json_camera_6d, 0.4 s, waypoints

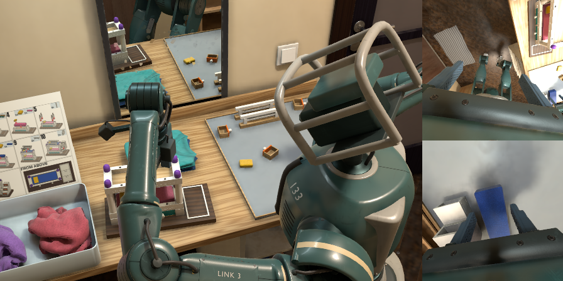R 370 25 1713, 1 76 65, -30 -62 72, 67. L -114 84 1085, 1 76 65, 28 -63 72, 110. Base. Camera 1205, -1 -76 -65
{"right": {"position": [0.370, 0.025, 1.713], "rotation": [-0.953, 0.208, -0.222, -0.304, -0.619, 0.724], "gripper": 0.067}, "left": {"position": [-0.114, 0.084, 1.085], "rotation": [-0.960, -0.171, 0.219, 0.278, -0.630, 0.725], "gripper": 0.110}, "base": [0.000, 0.000, 0.000]}

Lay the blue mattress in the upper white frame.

{"right": {"position": [0.370, 0.043, 1.728], "rotation": [-0.952, 0.209, -0.222, -0.305, -0.620, 0.723], "gripper": 0.067}, "left": {"position": [-0.114, 0.084, 1.086], "rotation": [-0.960, -0.171, 0.219, 0.278, -0.630, 0.725], "gripper": 0.110}, "base": [0.000, 0.000, 0.000]}
